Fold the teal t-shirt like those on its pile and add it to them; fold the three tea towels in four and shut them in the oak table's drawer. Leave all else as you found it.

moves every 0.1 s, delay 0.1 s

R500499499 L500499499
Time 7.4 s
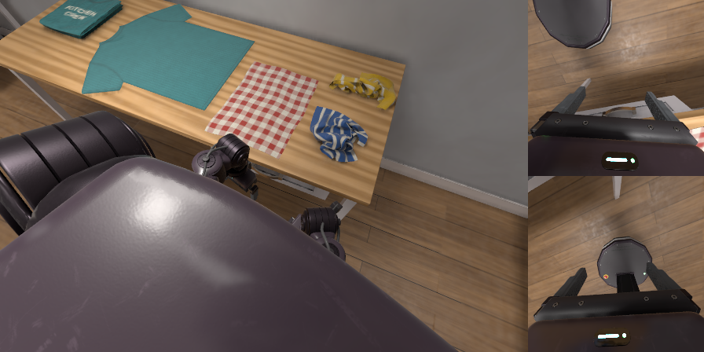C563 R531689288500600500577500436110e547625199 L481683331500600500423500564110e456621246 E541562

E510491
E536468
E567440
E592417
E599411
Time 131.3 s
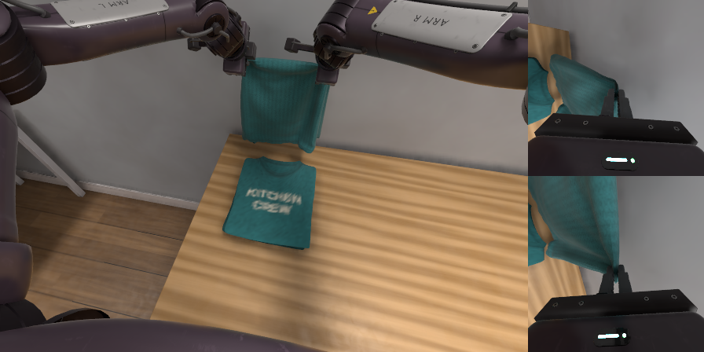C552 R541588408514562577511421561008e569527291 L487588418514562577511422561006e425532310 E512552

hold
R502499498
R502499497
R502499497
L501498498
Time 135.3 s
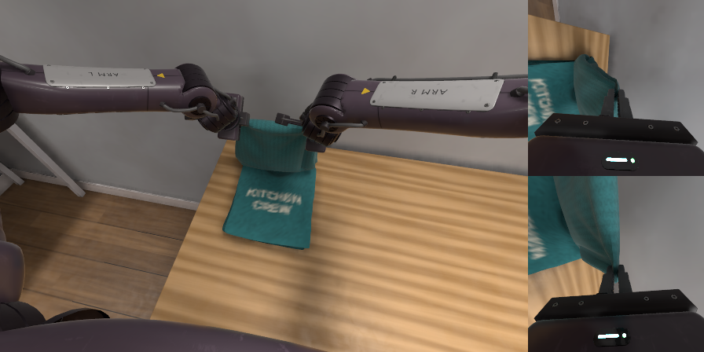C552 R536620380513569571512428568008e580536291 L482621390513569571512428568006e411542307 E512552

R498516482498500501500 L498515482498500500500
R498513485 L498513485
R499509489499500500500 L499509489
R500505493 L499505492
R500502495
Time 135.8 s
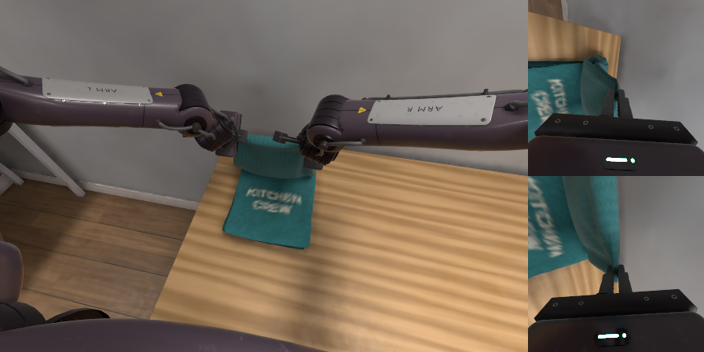C552 R535628373513571569513430570008e582539291 L481628383513570570512429569006e409544306 E512552

R501500497
hold
hold
L501499499
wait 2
R500498498
hold
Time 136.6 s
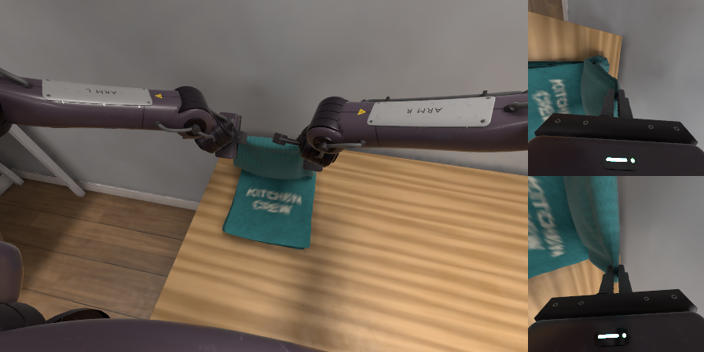C552 R535628373513571569513430570008e582539291 L481628382513571570512429570006e409544306 E512552

hold
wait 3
R501501496 L501501496499500500500
R501504493 L500503493
R500508489499499500500 L500507488499500501500
R500512484 L499511484499500501500
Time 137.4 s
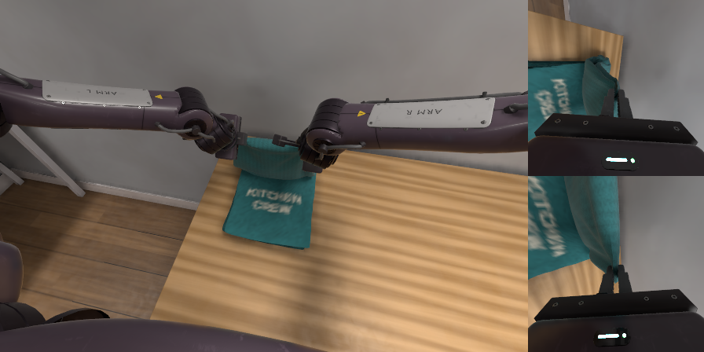C552 R534629371513571569513430570008e582540291 L480630381513571569512430570006e409544306 E512552

R500515480498500500500 L499515480499500501500
R500517479e499505501 L499517478498500500500
R498518478498500501500 L499518477498500500500
R498519478 L498518478498500501500
R499519478498500500500 L498518478498500501500
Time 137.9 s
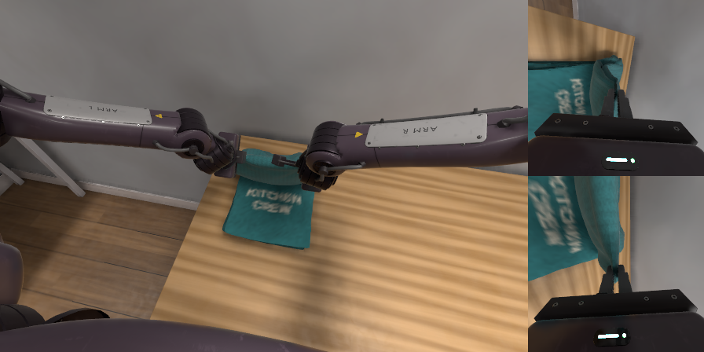C552 R534639360512574566513433573008e583544291 L480639370512574566513432573006e407548305 E512552

R499518479498500500500 L498517478498500500500
R498518479498500501500 L497518478498500500500
R497518478498500501500 L497518479498500501500e497514499
R497519478498500500500 L497519478497500501500
R497519479498500500500e495511503 L497519479
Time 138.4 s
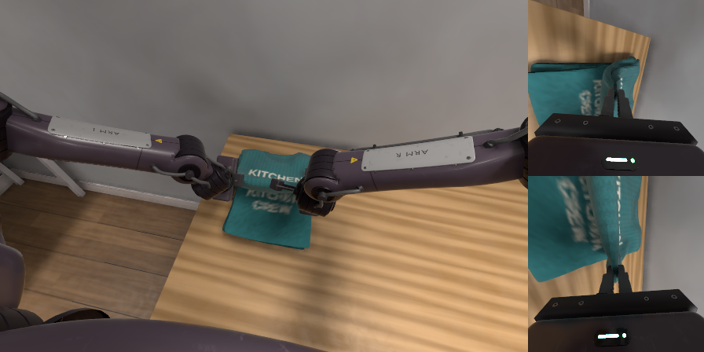C552 R533649350511576564514435575008e583549292 L478649360511576564514435575006e405553305 E512552

R497519479497499500500e496510501 L497519479498500500500
R497518479497500501500e497510501 L497518479497500501500e498512499
R497519478497500501500 L497518479497500501500e495515497
R497519478497500500500 L497519479497500500500
R497519479497500500500 L496519479497500500500
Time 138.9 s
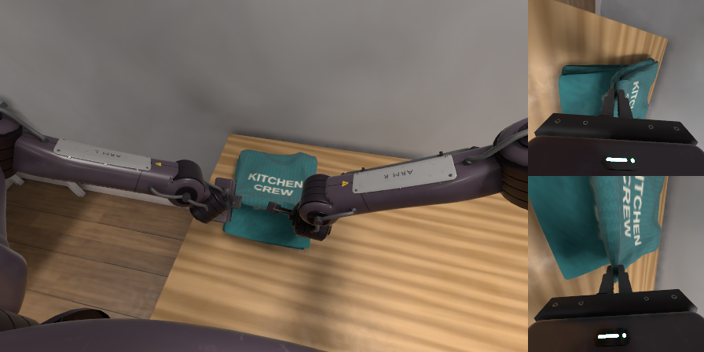C552 R531661338511580560514439578008e581556293 L476661348511580559514440579006e403561303 E512552

R497519479497500501500 L496518479497500501500e498513497
R497519479497500501500e502517498 L497518478497500501500e497516495
R497518478497500501500e505522496 L497518478e498512496
R498516480e503517497 L497516481498500500500
R498513483498500500500e498513498 L498514483498500500500
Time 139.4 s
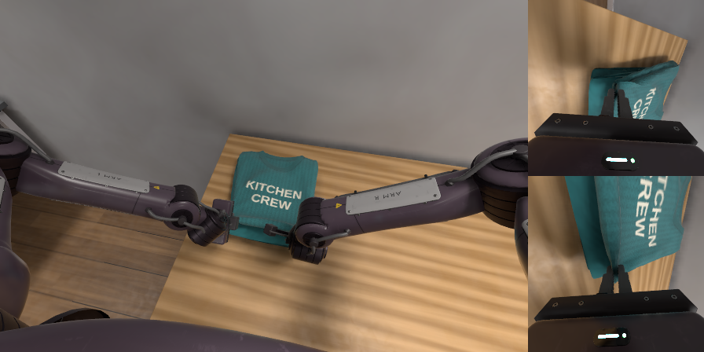C552 R529672327510583555515444581008e582566292 L474672337510583555515444581006e402567301 E512552

R498509488 L498510488498500501500e500507499
R499506492 L499506492e498508497
R500503495499499501500
L500500497
hold
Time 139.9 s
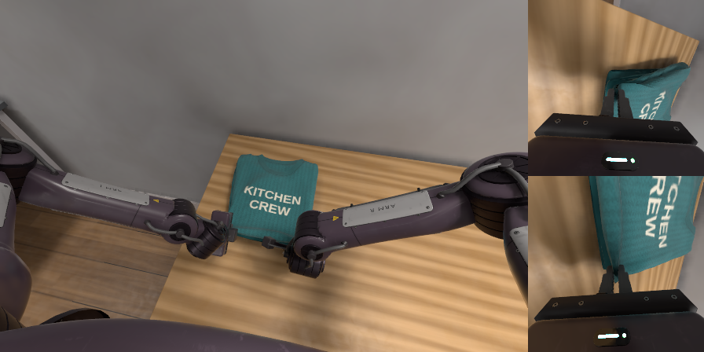C552 R528676323509584554514445582008e581568291 L474675333509584554515446583006e402570300 E512552

hold
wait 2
R500499498500500500504 L500500499500500500503
hold
R500500498500500500509 L500500498500500500511
hold
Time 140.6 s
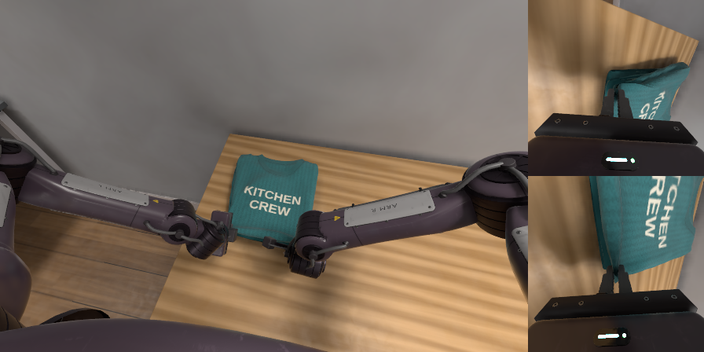C552 R528676323509584554514445582017e581568291 L473675332509584554515445582012e401570300 E512552

L500499499500500500497
L501499499500500500491
L501499499500500500491
L501499499500500500506
hold
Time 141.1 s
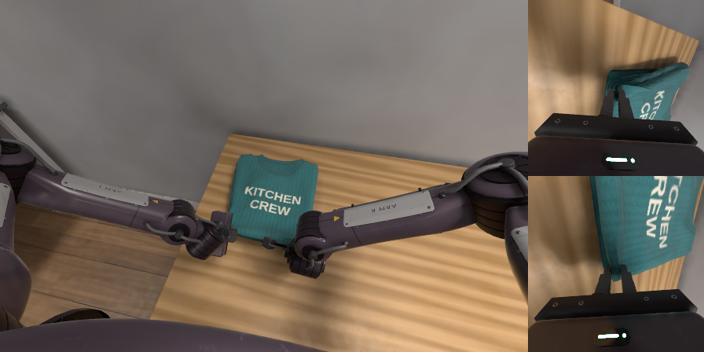C552 R528676323509584554514445582017e581568291 L473676332510584554515445582008e401570300 E512552

hold
hold
hold
R501499498500500500509 L500499499500500500509
L500499498
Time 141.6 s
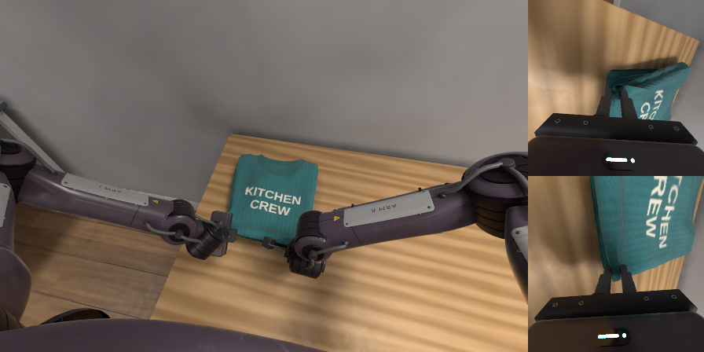C552 R528676323509584554514445582017e581568291 L473676332510584554515446583023e401570300 E512552

R500499498500500500517 L500498497500500500508
R500498497 L500498497
R500496495 L500496496
R500492494 L500492494
R499486491 L499486491
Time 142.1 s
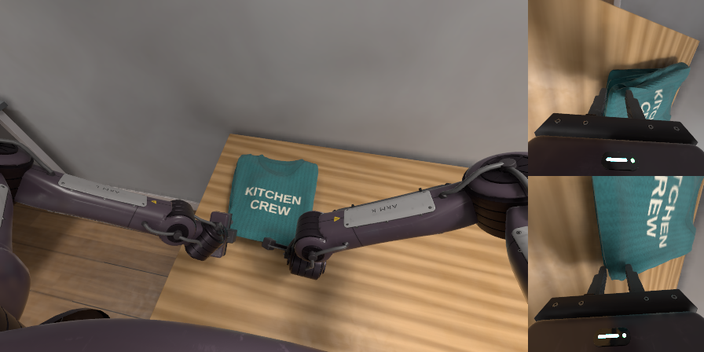C552 R528675321509584554514445583034e582568291 L473674331510584553515446583033e400569299 E512552

R498477485499500500500 L498477486499500501500
R501472481497501500500e508490500 L496471483497500501500
R508470480493501501500e515482497 L495470483493500501500
R517471480490500502500 L491472485490500502500
R528473480489500502500 L487473488489500503500
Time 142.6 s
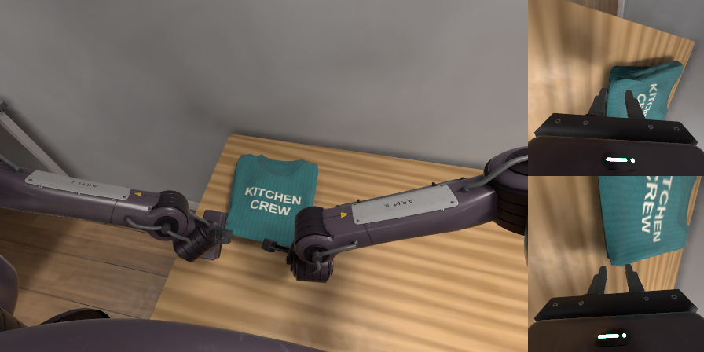C552 R530661313508588547515452586034e590561289 L471661324509588547516452586033e394564294 E512552

R537476481490501502500 L485476491489500503500
R543480482490501502500 L484480494490499502500
R540484485491500501500 L485485496492499502500
R529490490494500501500e527487474 L489491498494500501500
R518495495 L493496500
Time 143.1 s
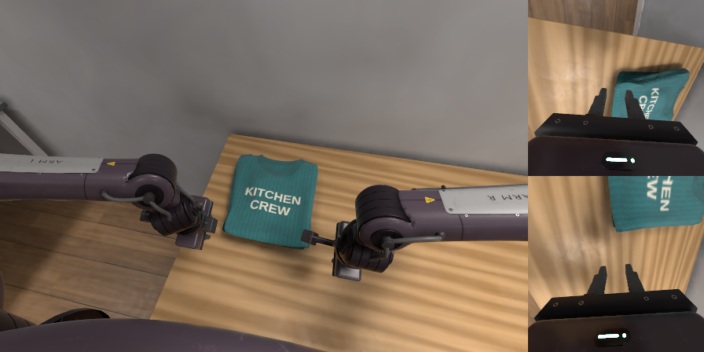C552 R549650305506595531517469593034e612551274 L462650320506595531517469593033e388558289 E512552

R508498498499500500500 L496498500499500501500
L499499500
hold
hold
hold
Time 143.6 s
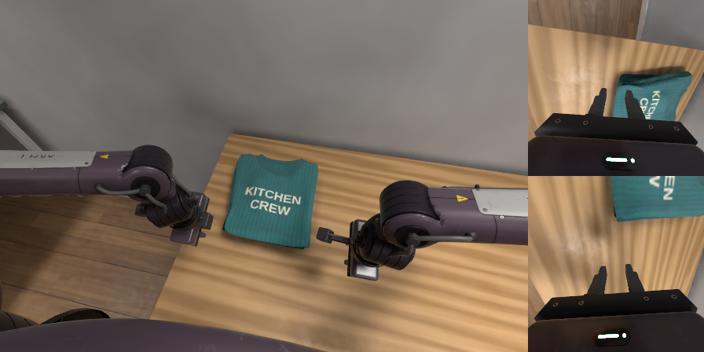C552 R552649304505596529517470594034e614550271 L461649320505596529517471594033e388558289 E512552

hold
hold
R500500499
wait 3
B500498500
B500495500
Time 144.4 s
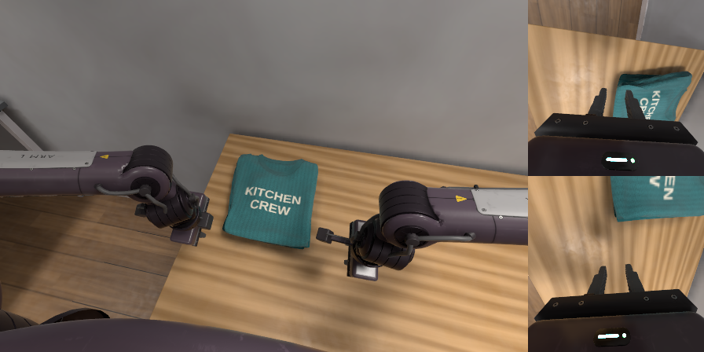C552 R552649304505595529517470594034e614550271 L461649320505596529517471594033e388558289 E512552

B500491500
B500487500
L502499498500500500500 B500483500
Le500497501 B500479500
B500475500
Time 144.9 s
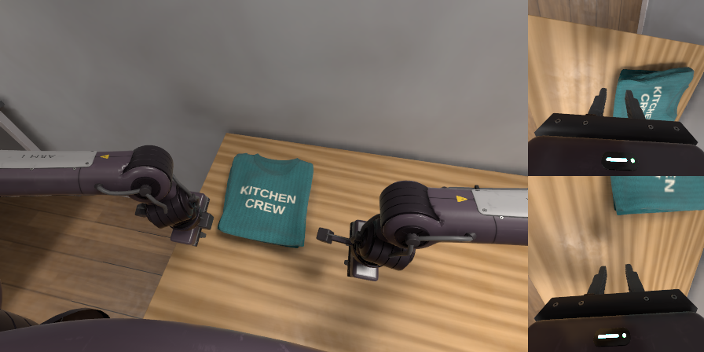C552 R553649304506595529517470594034e616550271 L462649320506596529517471594033e390557289 E512552

L501499499 B500471500
B500467501
B500464501
B500461500
B500458500
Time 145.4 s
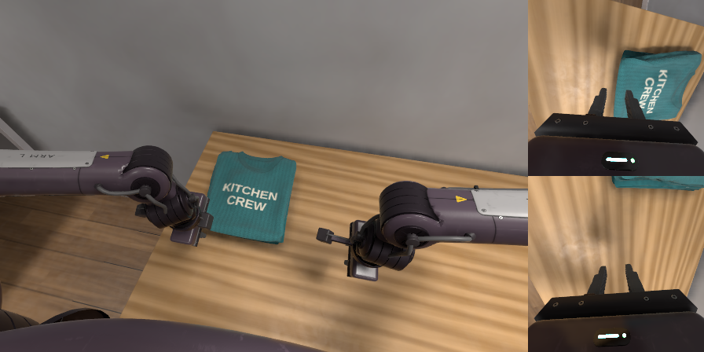C552 R553649304506595529517470594034e617550271 L462650320506596529517471594033e391557289 E512552

B500454500
B500451500
B500448500
B499446500
B499443501
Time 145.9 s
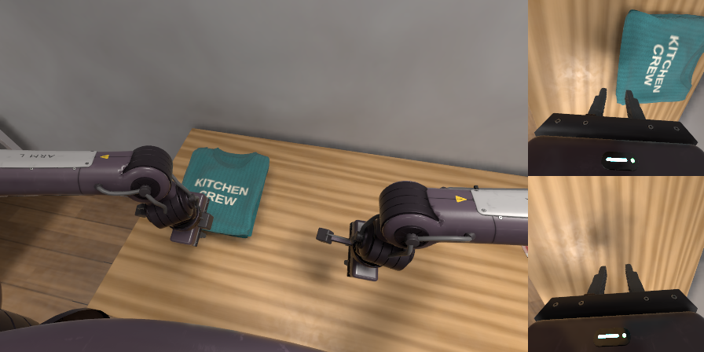C552 R553649304506595529517470594034e617550271 L462650320506596529517471594033e392557289 E512552

B500441501
B500439500
B500437500
B500436500
B500434500
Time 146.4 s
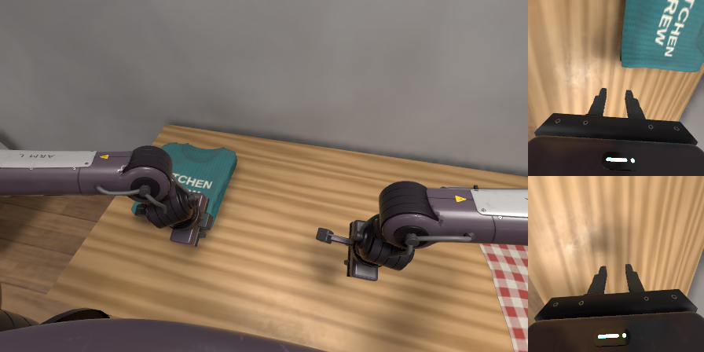C552 R552649304506595529517470594034e614550271 L461650320506596529517471594033e389557289 E512552

B500433501
B500432501
B500431500
B500431500
B500431501
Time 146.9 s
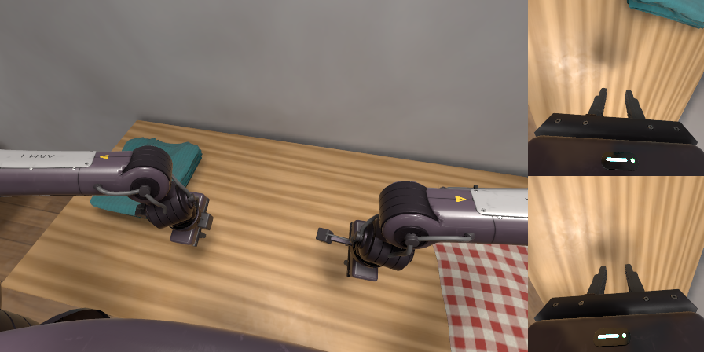C552 R552649304505595529517470594034e618550271 L461650320506596529517471594033e392557289 E512552

B499431501
B499431500
B500431500
B500432500
B500433500
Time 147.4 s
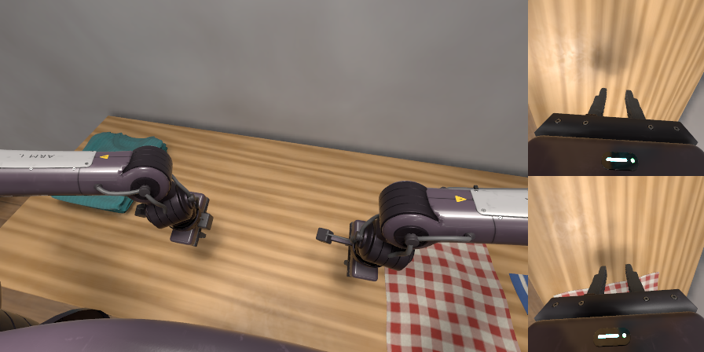C552 R552649304505595529517470594034e618550271 L461649320505596529517471594033e392557289 E512552

B500434501
B500435501
B500437500
B500439500
B499441501
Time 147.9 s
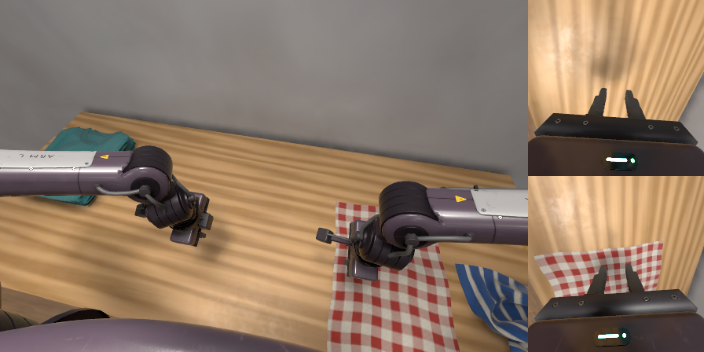C552 R552650304505595529517470594034e617550271 L461649320505596529517471594033e391557289 E512552

B499443501
B500446500
B500448500
B500451500
B500454500
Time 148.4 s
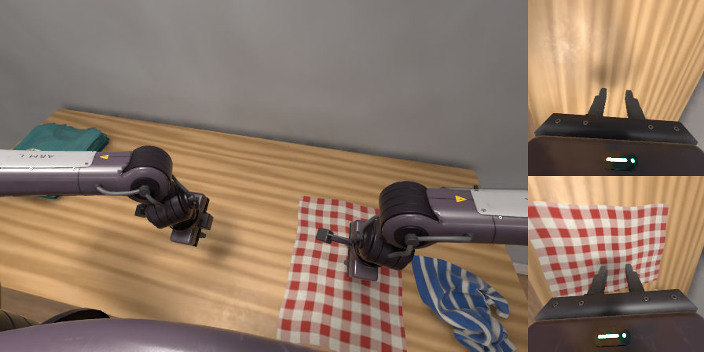C552 R552650304505595529517470594034e616550271 L461649320505596529517471594033e391557289 E512552

B500458500
B500461500
B500464500
B500467501
B500471501
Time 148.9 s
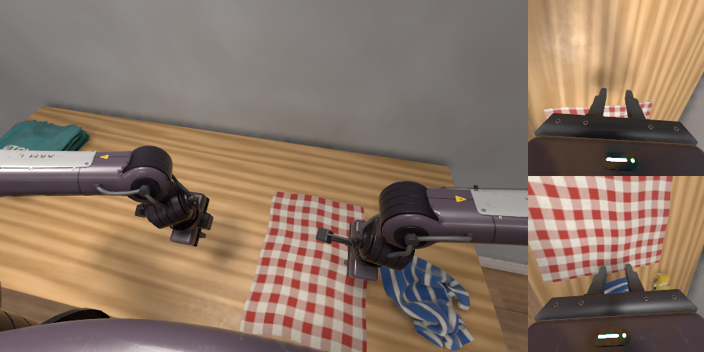C552 R552650304505595529517470594034e615550271 L461649320505596529517471594033e390557289 E512552

B500475500
B500479500
B500483500
B500487500
B500491500
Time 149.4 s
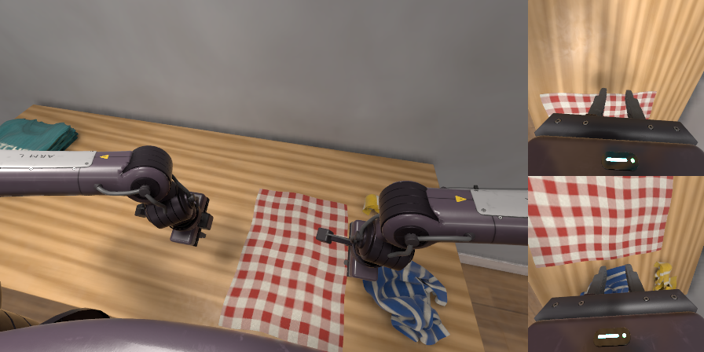C552 R552650304505595529517470594034e613550271 L461649320505596529517471594033e388557289 E512552

B500495500
hold
hold
E499501
E486505
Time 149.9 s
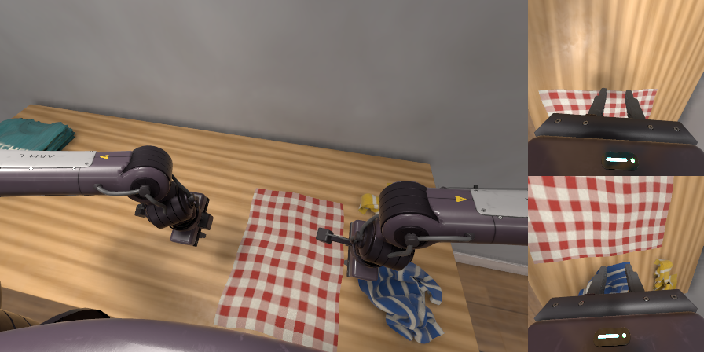C552 R552649304505595529517470594034e614550271 L461650320505596529517471594033e388557289 E512552

E462512
E440520
E434522
E451516
hold
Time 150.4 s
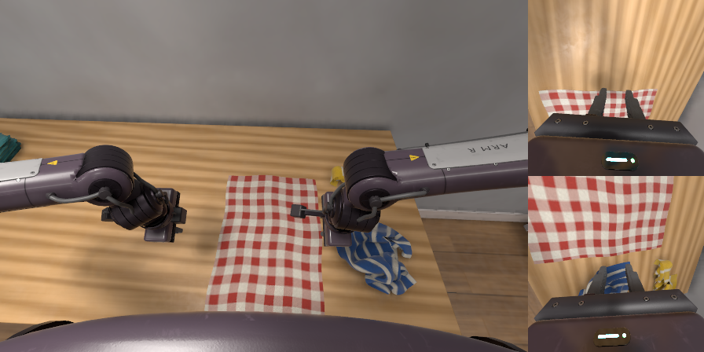C557 R533648315498595530494470595034e600548298 L441648309498596529494471595033e377555262 E498556

hold
hold
hold
hold
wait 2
R501503499e500504500 L501503499e501504502
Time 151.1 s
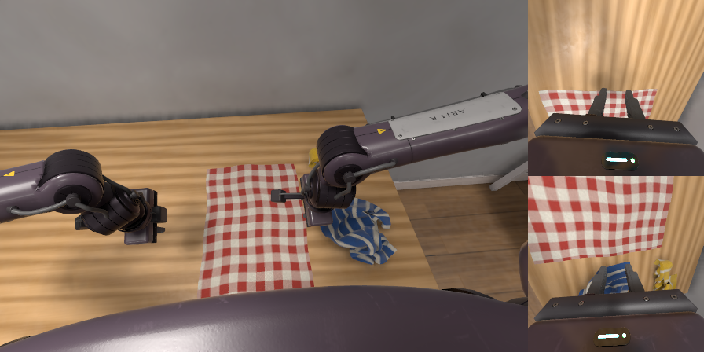C558 R528647317497595530488470595034e596548304 L436647306497596529488471595033e375555254 E494557

R501511499e500512500 L501511499e501512502
R500519499e500519500 L500518499e501519501
R500522499e499521501 L500522499e501520501
R500520499e499519501 L500521499e501518502
R501516499e500518500 L501516499e501518502
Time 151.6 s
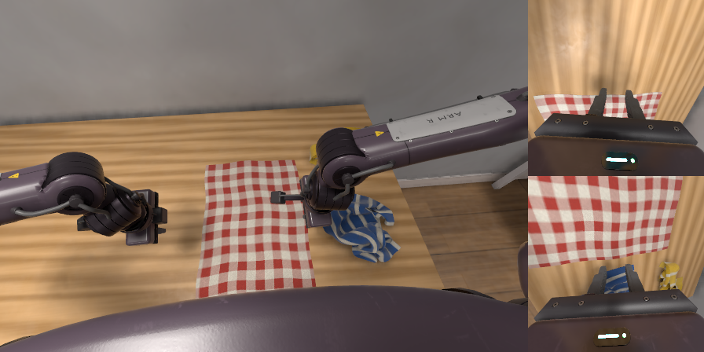C558 R528649317497596529488470595034e596549304 L436649305497596529488471595033e376556255 E494557

R501509499e501513499 L501509499e500515500
L501502499
hold
R500500499
hold
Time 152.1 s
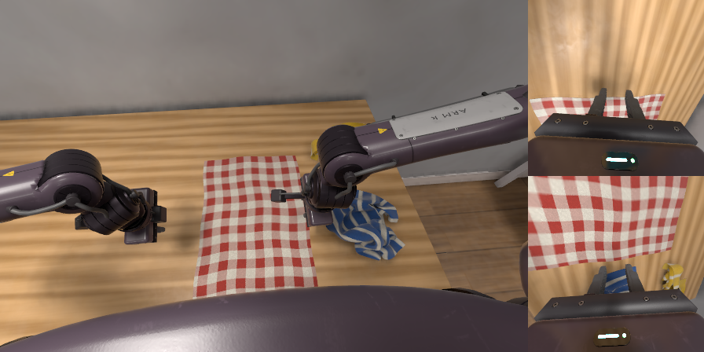C558 R528647317497595530488470595034e596548304 L436647306497596529488471595033e375555254 E494557

hold
R501500503 L502500504
R501500509499500500500 L505499511499500500500
R500500519497500500500 L509500521497500500500
R500501528496501500500 L512501532497501500500
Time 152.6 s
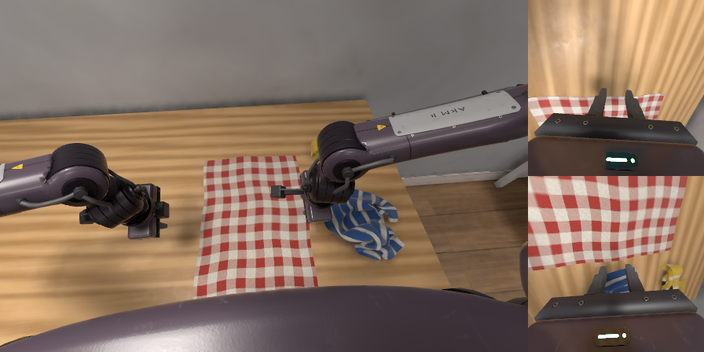C558 R528648322497596527488472595034e596548304 L438648311497596527488473595033e378555261 E494557

R500502534496501500500 L514502539496501500500
R500503538496501500500 L515503542495500500500
R499505538495501500500e485500508 L514504543495501499500e528499535
R498505537495500500500e480500511 L513505541496501499500
R498505538496500499500 L511505540496501500500
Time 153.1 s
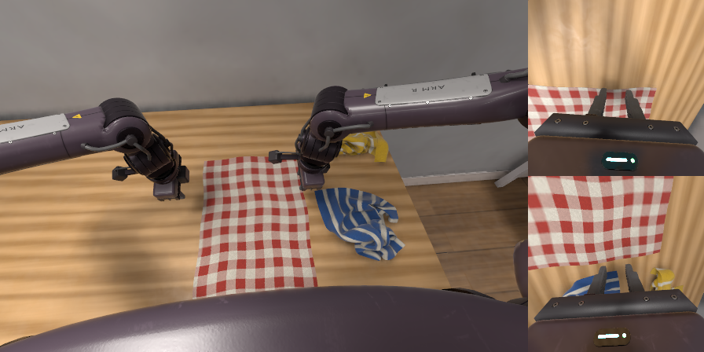C558 R527650342498598518490482598034e590548307 L445650334498598518490482598033e391556279 E494557

R498507537496501499500 L510507539496501500500
R497509537495501500500 L509509538495500500500
R497511537495500500500 L507511537495500500500
R497516536495500500500 L506515536495500499500
R497521534494501499500 L505521533494500499500e553511523
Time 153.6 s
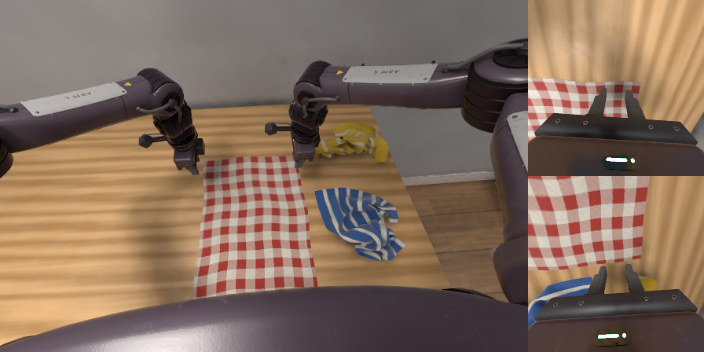C558 R525656361499600509490491599034e578551311 L449656354499600509491491599033e407558291 E494557

R497521530495500499500 L503522527495500500500e556511519
R497520525496500500500e447522502 L502519523497500500500e557514514
R498515517498501500500e453521499 L500515516498500500500e553518508
R498509511500500499500e461520495 L500509510499500500500e546519502
R500504505500500499500 L500503504
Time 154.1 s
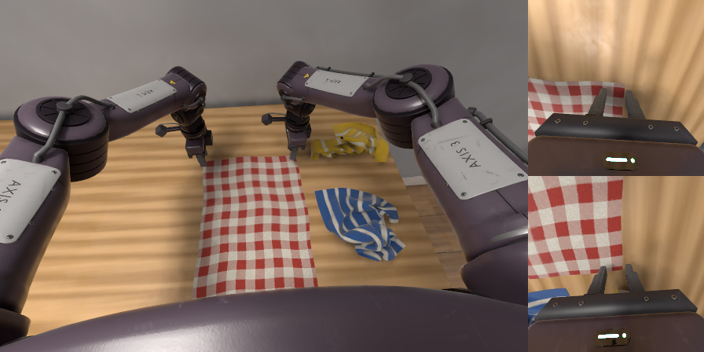C558 R523667376500600500490500600034e550564312 L450667368500600500491500600033e438567299 E494557

hold
hold
hold
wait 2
R501498496 L500499495
R502498495 L499499493
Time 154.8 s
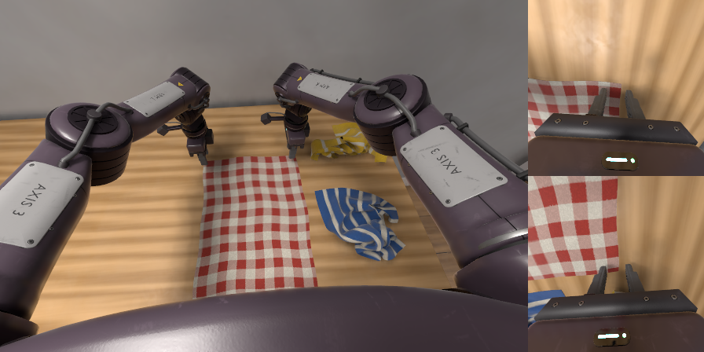C558 R523667377500600500490500600034e548565312 L450667369500600500491500600033e440568300 E494557

R502498495 L498498493
hold
hold
R501500496 L500500496
R502505496 L501505497
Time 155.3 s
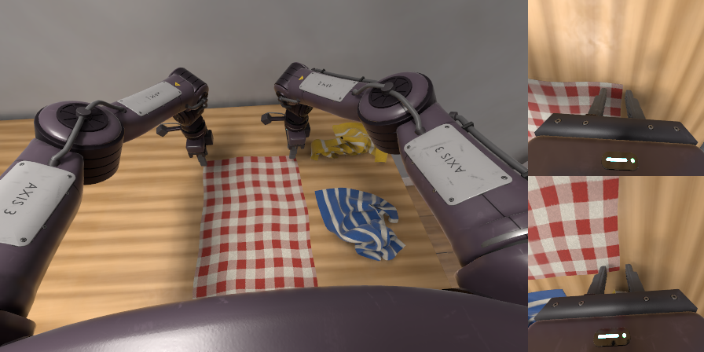C558 R523667376500600500491500600034e549565313 L450667368500600500491500600033e438567300 E494557

R502511496 L501511498
R502513496500500501500 L501513499500499500500e532521495
R502512496 L501511499e526518494
R501507496 L502504498
hold
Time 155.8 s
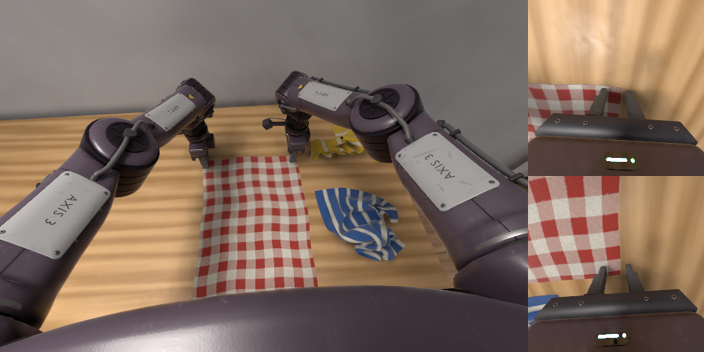C558 R523674376499600500491500600034e546570311 L451674369500600500490500600033e449575298 E494557

hold
hold
hold
hold
hold
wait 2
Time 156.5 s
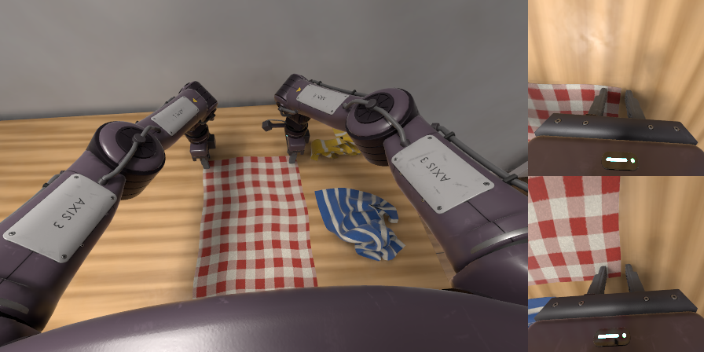C558 R523674376499600500491500600034e546570311 L451674370500600500490500599033e449575298 E494557

R501499496
R501500496 L500499495
R501501496
R501502496 L500499494
R501502496 L499499495
R501503496 L499500495
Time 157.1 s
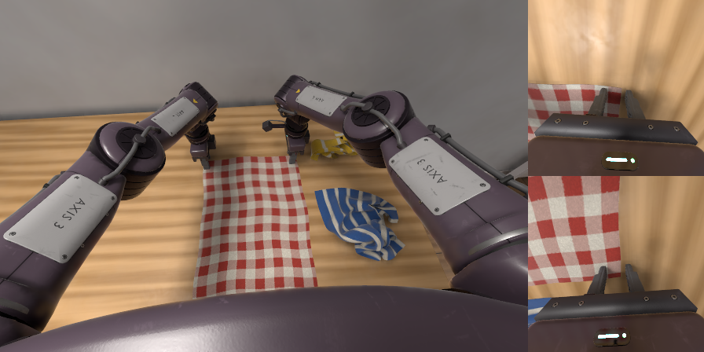C558 R523674376499600500491500600034e545571311 L451674369500600500490500599033e449575298 E494557

L500500496
R501502496
R501502496500500500494 L500500496500501500494
R501502495 L500501495
hold
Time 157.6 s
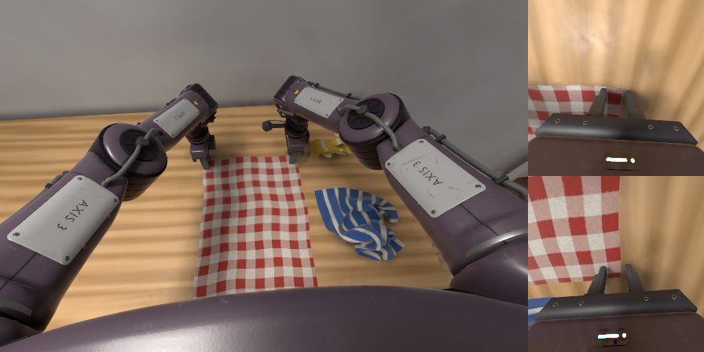C558 R523675376500600499491500600034e544571311 L451674370500600500490500600033e450575298 E494557

hold
hold
hold
R501502496501500500495 L500501496500500500495
R501502495 L500501495
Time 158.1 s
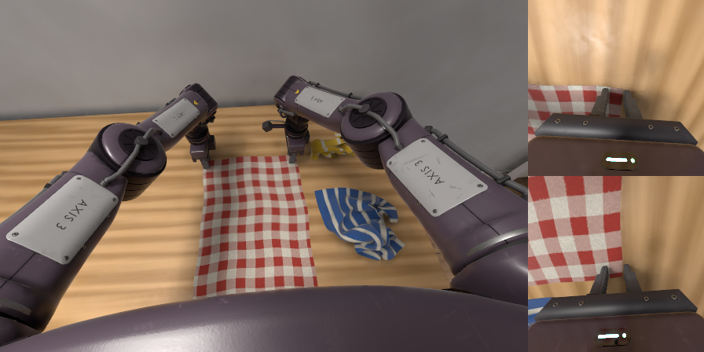C558 R523675376500600500491500600023e546571311 L451675369500600499490501600023e450575298 E494557

R501502495500500500496 L500501495501500500496
R501502494 L500501494
R501502495500500500496 L500501494500500500496
R501503494 L500501493
R501502494500500500496 L500501493500500500496
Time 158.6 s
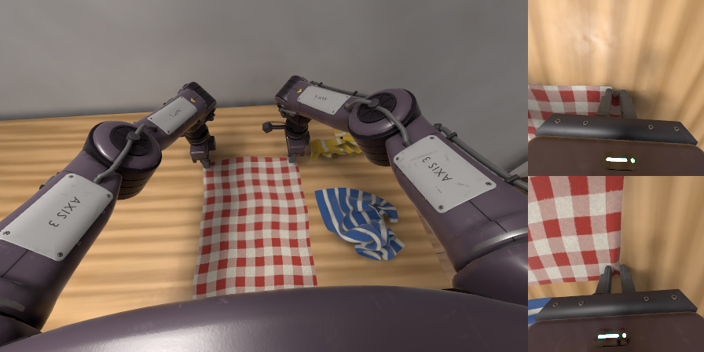C558 R523674375500600500491500600015e547570312 L451674369500600500490500600015e448575298 E494557

R501502493 L500501493
R501502494500500500497 L500501493500500500497
hold
R502502494500500500497 L499500493500500500497
hold
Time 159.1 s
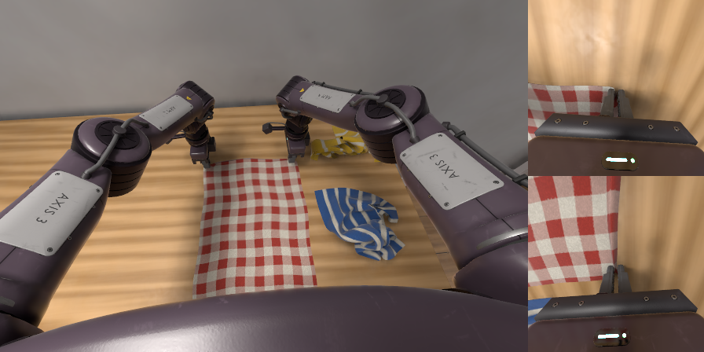C558 R523674374499600500490500600002e550569312 L451674367500600500490500600000e444573299 E494557

R501502495 L499500494
R501502494 L500500493
hold
hold
R501503495 L499501495
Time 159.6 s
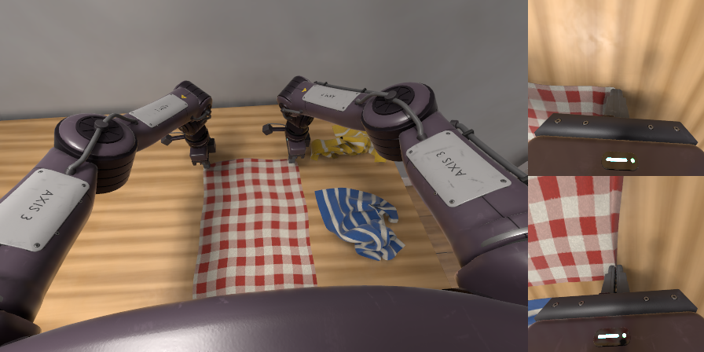C558 R523674373499600500491500600002e552568312 L451674366500600500490500600000e441572299 E494557

hold
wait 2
R502499493501500499500 L499498493501500501500
R502493491502500499500 L499492491502500501500
R502485489503500500500 L499483489504500500500
R501478487505500500500 L501477487505500500500
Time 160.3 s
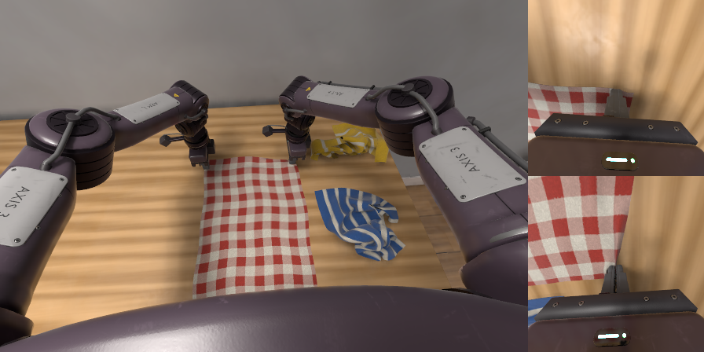C558 R524673371500600502491498600002e556566312 L451672364499600502490498600000e434569298 E494557

R501476484505500500500 L501476484506500500500
R501478484505500501500 L502478484505500500500
R501484488504500501500 L501483487504500500500
R501489492502500500500 L502489491
R500495495501500500500 L501495496501500500500
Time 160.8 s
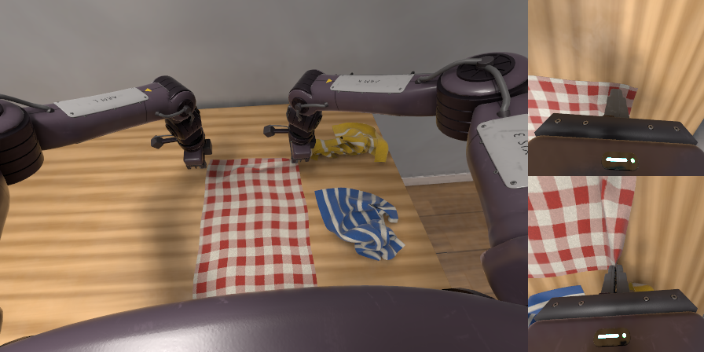C558 R524662364499599511491489599002e573556313 L452661357499599512490488599000e413560294 E494557

hold
hold
hold
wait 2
L499500499
R500500501 L499501501
